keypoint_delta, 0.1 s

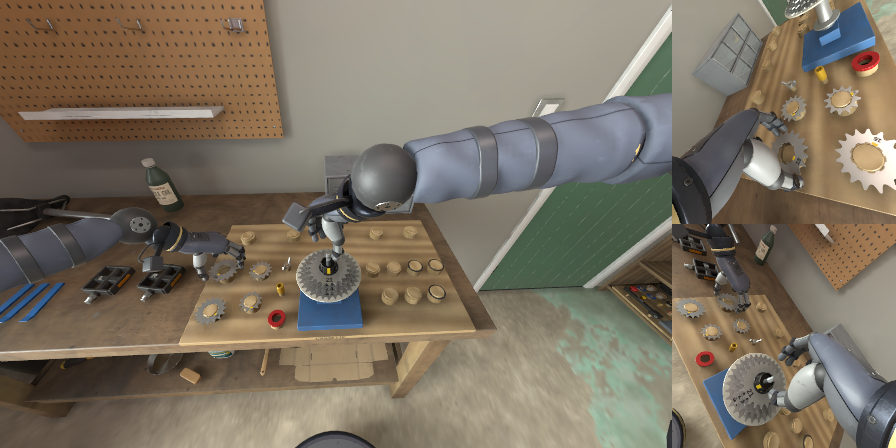R -18 320 308, -1 100 2, -54 -2 84, 47, tips 15 16 124, 24 78 126, 6 77 126, -10 40 66, -21 39 59. L -302 490 377, 0 100 1, -85 1 -53, 74, tips 15 -1 125, 24 -89 125, 6 -90 125, -10 -41 61, -22 -40 55. Base. Camera 543, 0 66 75, 100 0 0

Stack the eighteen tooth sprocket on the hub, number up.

R506499503502500497497500504t500497500i500504500m500504500r500500500l500500500 L503495499512500508487500492t501497500i500501500m500502500r500500500l500500500 B500500500
